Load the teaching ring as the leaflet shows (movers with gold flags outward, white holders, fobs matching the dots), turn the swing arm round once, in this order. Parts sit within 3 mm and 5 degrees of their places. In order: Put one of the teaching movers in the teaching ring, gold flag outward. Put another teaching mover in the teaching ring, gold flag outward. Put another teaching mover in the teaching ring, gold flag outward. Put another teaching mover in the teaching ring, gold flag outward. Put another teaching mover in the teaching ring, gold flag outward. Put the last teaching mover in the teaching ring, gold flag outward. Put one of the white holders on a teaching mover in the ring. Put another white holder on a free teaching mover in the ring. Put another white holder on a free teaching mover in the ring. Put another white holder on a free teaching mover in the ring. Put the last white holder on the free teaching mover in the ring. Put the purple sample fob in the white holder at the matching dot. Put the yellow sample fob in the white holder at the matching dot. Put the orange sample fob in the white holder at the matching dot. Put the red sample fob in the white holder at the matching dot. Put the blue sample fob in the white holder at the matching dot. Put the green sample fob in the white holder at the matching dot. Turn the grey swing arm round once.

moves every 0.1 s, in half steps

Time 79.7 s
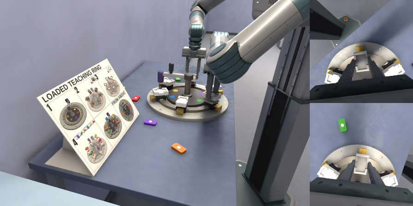C528 R555617550500600500596500471047e574528630 L570617487500600500427500432047e555549404

hold
hold
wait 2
R503504501501500502500 L503504498500498500500
R501510502 L505508497
R501514502 L506514498
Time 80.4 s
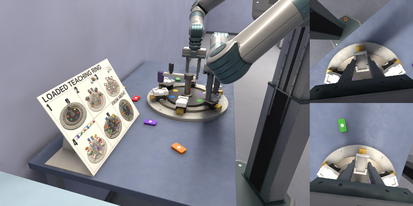C528 R556618551500600500596500471047e574528630 L570618487500600500427500432047e555549404

R501516502 L504518499
R502514499 L503518498
R502514499 L502514499
L502508499
L502502499500500500500
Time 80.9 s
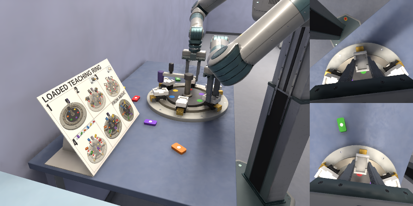C528 R555621551500600500596500471047e574530629 L570621487500600500427500431047e556551404

hold
hold
R502498499
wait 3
R502498499500500500515 L502500499500500500514
R502498499500500500513 L502500499500500500513
